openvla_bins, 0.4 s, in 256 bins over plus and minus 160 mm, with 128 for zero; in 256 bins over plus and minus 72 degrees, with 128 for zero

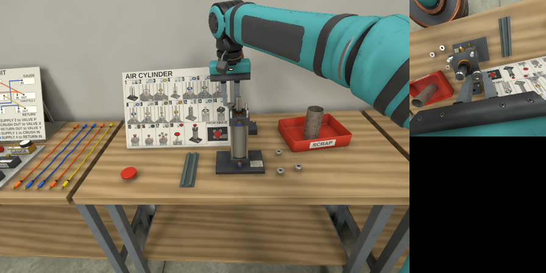R 79 -107 710, 9 83 56, -99 3 11, 22. Base. Camera 539, -9 -83 -56

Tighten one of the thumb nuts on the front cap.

126 128 128 121 66 86 86 128 128 128
